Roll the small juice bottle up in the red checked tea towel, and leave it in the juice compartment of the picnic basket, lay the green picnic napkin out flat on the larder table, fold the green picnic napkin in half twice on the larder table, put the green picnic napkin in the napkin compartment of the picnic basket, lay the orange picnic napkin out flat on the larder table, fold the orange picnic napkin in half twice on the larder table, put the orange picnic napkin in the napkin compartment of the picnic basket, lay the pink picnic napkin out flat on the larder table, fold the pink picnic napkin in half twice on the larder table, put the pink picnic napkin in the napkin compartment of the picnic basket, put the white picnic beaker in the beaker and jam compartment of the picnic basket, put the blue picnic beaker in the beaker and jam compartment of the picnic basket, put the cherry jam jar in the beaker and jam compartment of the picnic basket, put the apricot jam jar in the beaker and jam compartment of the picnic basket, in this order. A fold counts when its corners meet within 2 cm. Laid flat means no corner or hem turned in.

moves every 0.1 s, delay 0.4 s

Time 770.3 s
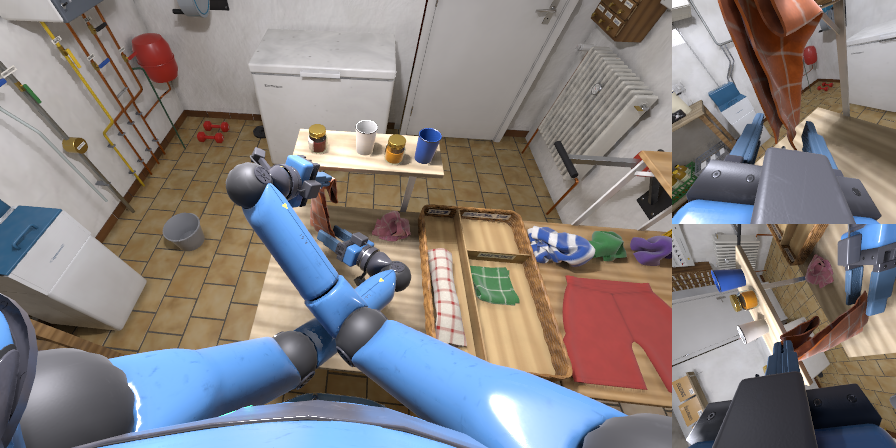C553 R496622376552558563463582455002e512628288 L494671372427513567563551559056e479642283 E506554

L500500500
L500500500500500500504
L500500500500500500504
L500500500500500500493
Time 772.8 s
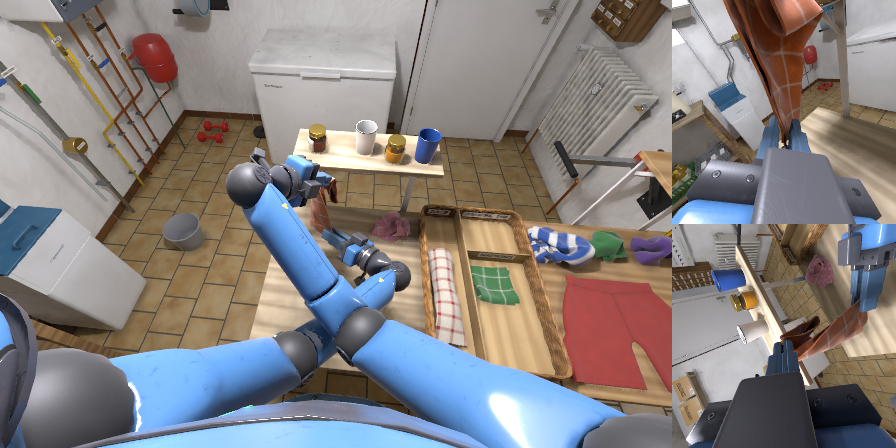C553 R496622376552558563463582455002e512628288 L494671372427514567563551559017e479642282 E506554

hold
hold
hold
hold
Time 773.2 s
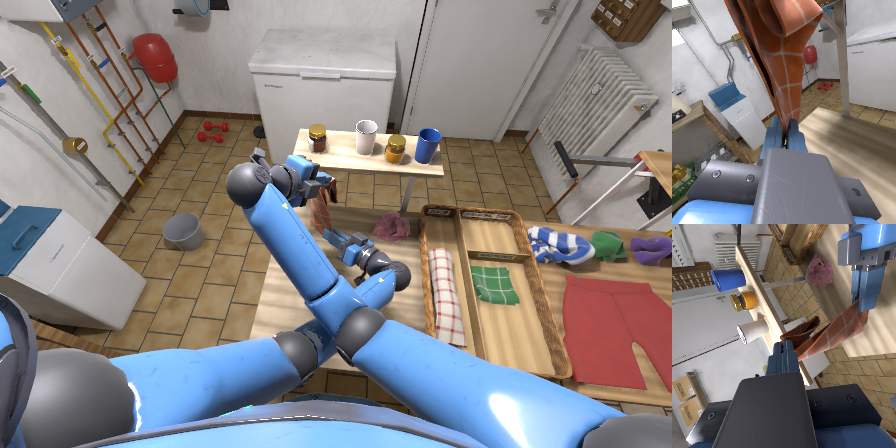C553 R496622376552558563463582455002e512628288 L494671372427514567563551558013e479642282 E506554

L500500500500500500497
hold
hold
hold
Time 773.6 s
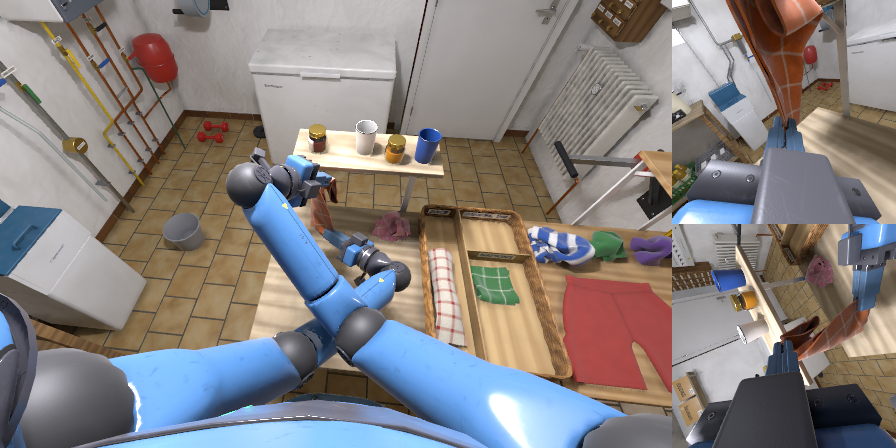C553 R496622376552558563463582455002e512628288 L494671372427514567563551558006e479642282 E506554

L500499500500500500497
hold
hold
L500500500500500500504
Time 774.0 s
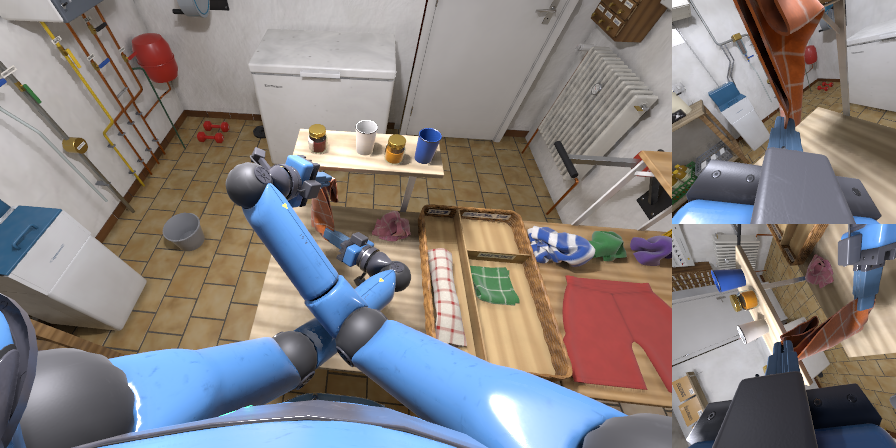C553 R496622376552558563463582455002e512628288 L494671372427514567563551558002e479642282 E506554

hold
hold
hold
hold
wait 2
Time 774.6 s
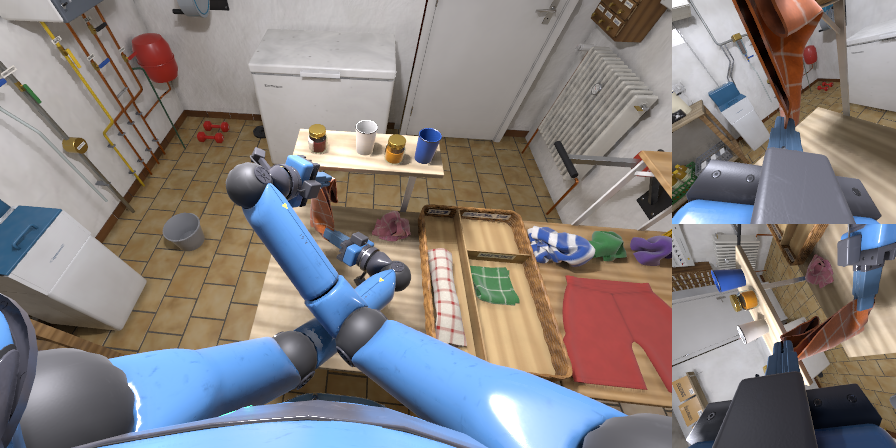C553 R496622376552558563463582455002e512628288 L494671372427514567563551558002e479642283 E506554

hold
L499500499
R500500499 L498501500499501499500
R500503500500499501500 L495502501498503499500
R500505501499497501500 L491504502496505499500
R502507501499496501500 L486506503494508498500
R502510501498495502500 L483507504492510498500
R502511501498494502500 L482508505491512498500
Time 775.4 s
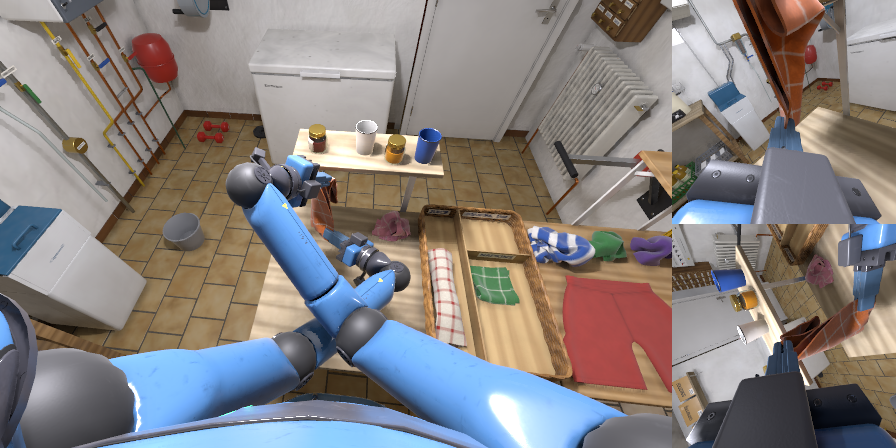C553 R495622376551558563463581455002e512628288 L494671373428515568564551557002e477643281 E506554

R502511501498494503500 L483507505491512498500
R502511501497495502500 L485506504491512499500
R503511501498496502500 L487505504491512500500
R502510502498495502500 L488504505492513501500
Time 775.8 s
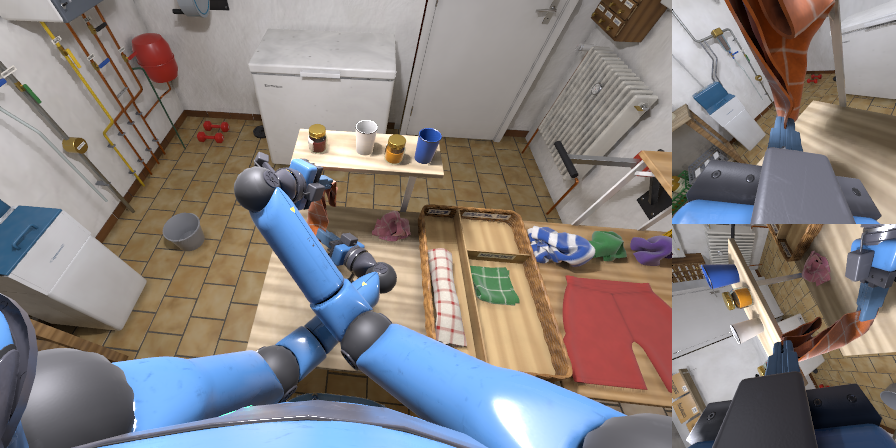C553 R496625376547560565464580451002e514630287 L488674374436523573571554545002e469647276 E506554

R501511502498495502500 L488503504492513501500
R501510501498496502500 L487503504492513501500
R501510501498496502500 L487504504493513501500
R501511501498496501500 L488504504493512502500
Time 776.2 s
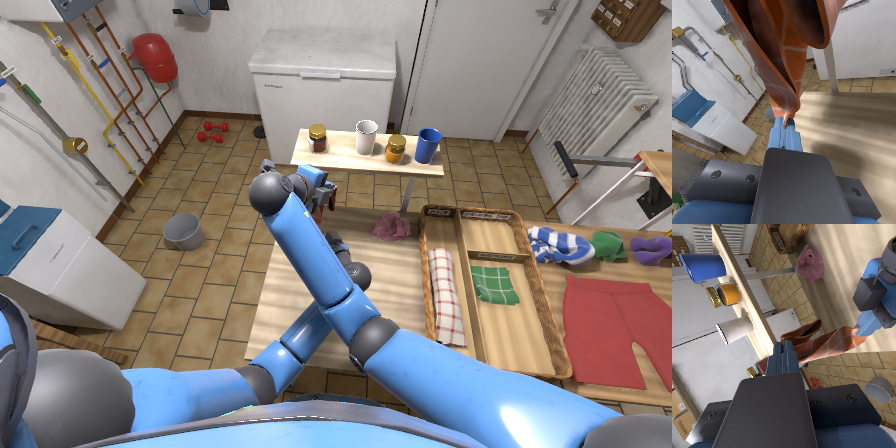C553 R497631377538564566466577445002e519634285 L481677377453536580579558520002e457651267 E506554

R501511500498495501500 L488503504493512504500
R501511501498495502500 L488503503493513504500
R501511501498496502500 L487504502493513504500
R500511501498496502500 L488503503493513505500
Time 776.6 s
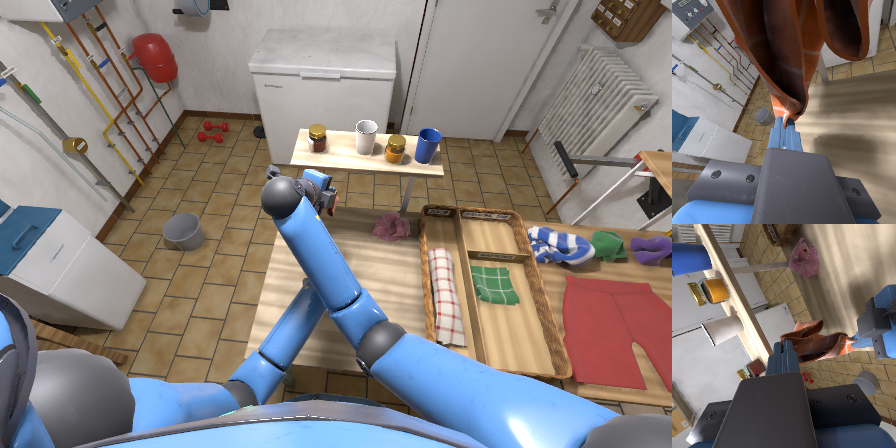C553 R498636378532567567468574441002e522636284 L475679379468545583579561497002e451652261 E506554

R500511501499495502500 L488502503494513505500
R500511501499496502500 L488502502494512505500
R501512500498496502500 L489502503494512505500
R501513501498495501500 L489502503494512506500
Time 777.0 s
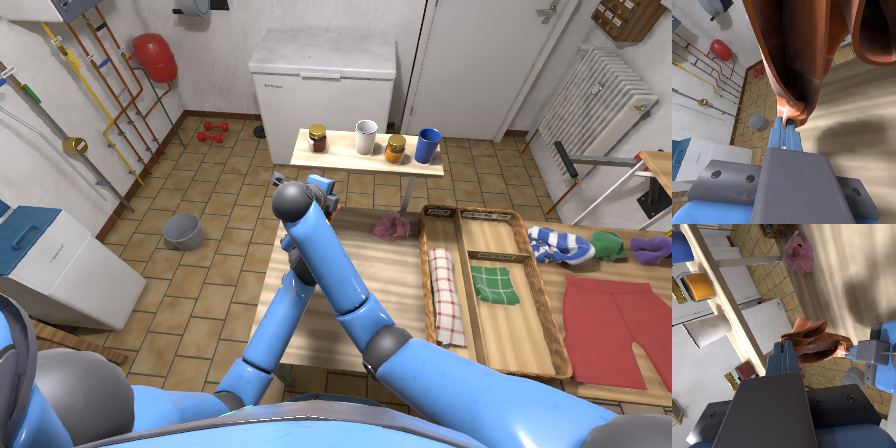C553 R498640378527570566470572437002e524637283 L470680380480552583574564478002e449653258 E506554

R500514502498495501500 L488501504495512507500
R499515501498495502500 L487501504495513508500
R499515501498495502500 L487502503494512508500
R499515502498495502500 L487502503494512507500
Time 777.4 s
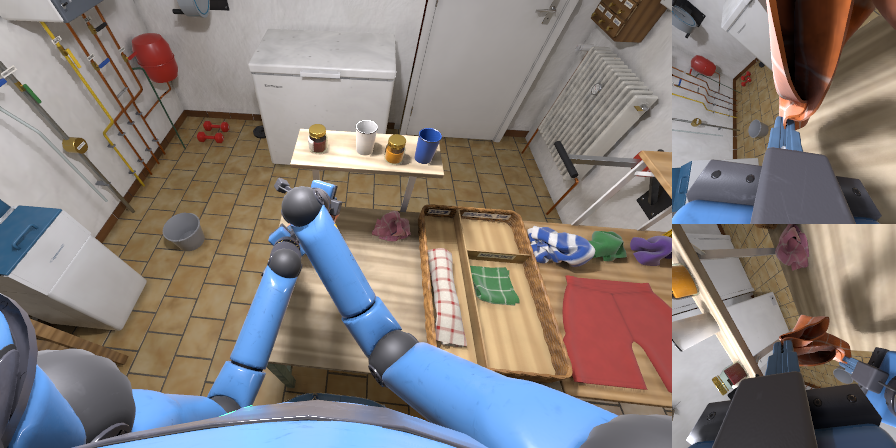C553 R498646379520572566472569433002e527639281 L465681382492558581562566458002e448653257 E506554

R499516502497495502500 L486502503494512507500
R498518501497494502500 L486501504494512508500
R498519502498494503500 L486501504494511508500
R498519502498494503500 L486500504494511508500
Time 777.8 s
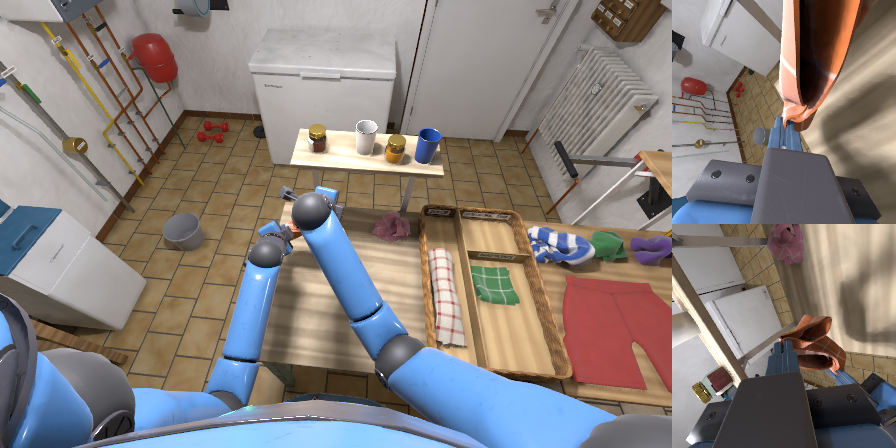C553 R498653380512575565477566429002e530641280 L459682383501565576543568441002e448652261 E506554

R498519501497494502500 L485500504494511508500
R497521501497494502500 L485500504495511507500
R495522502498494503500 L485500504494511506500
R493523502498493503500 L485498504494511505500
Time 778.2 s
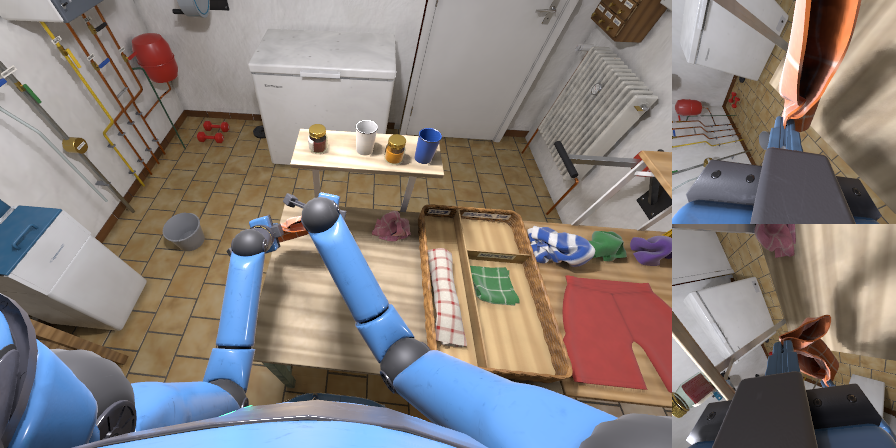C553 R497660380505577563480563425002e533642279 L453683385505571570526567430002e448652265 E506554

R493522502497493502500 L487497504495510504500
R495518501497495502500 L489498504496508503500
R496513501498496502500 L492499503497506502500
R498507500 L496499502498504501500
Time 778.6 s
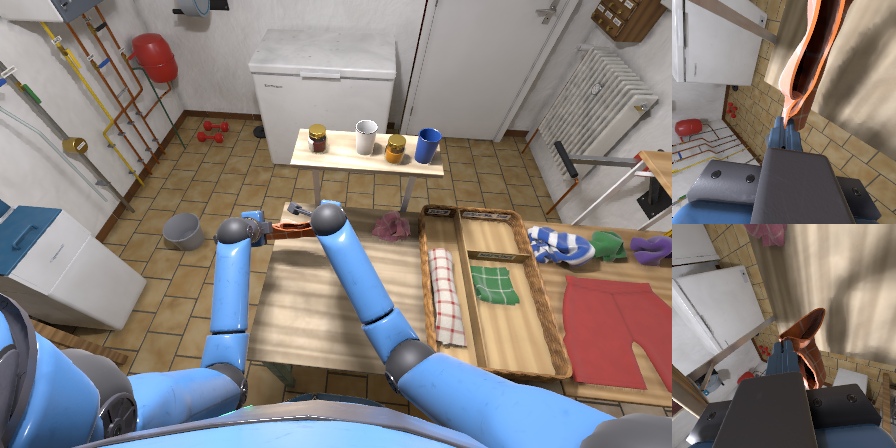C553 R495670381497580560485559421002e535643278 L447683387509578562506562422002e446651272 E506554

R499503500
hold
hold
hold
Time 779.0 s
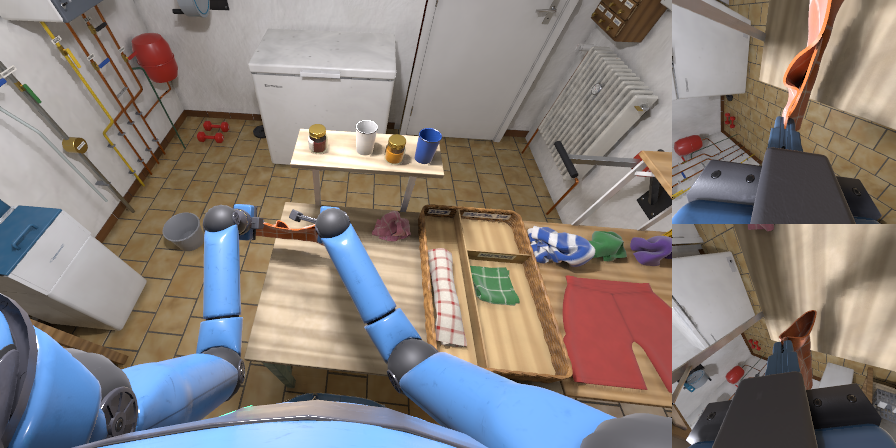C553 R493678382489582557490556418002e536643278 L442682389513582556493557418002e444650278 E506554

hold
hold
hold
R501500499 L500501499
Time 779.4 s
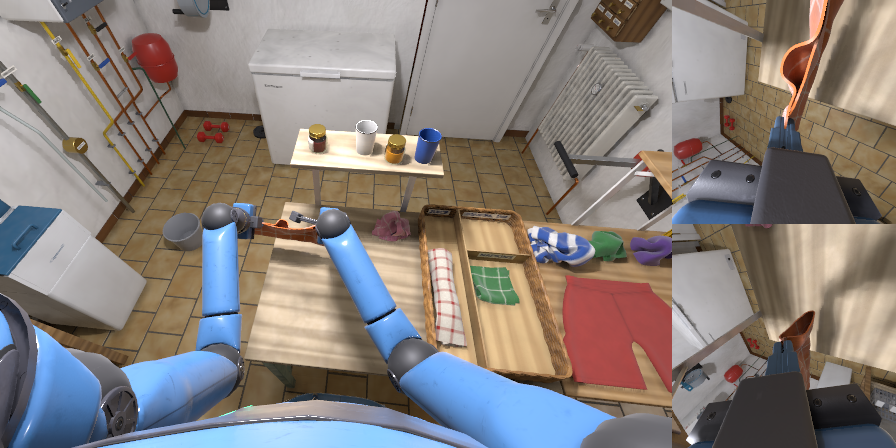C553 R493679382489582557490556418002e536643279 L442682389513582555491556418002e444649279 E506554

R501503499 L500503499
R501507499 L500506499
R501511498 L499510499
R501515498 L499514499
R501517498 L500517498
R502516497 L500517498
R502515496 L500516498
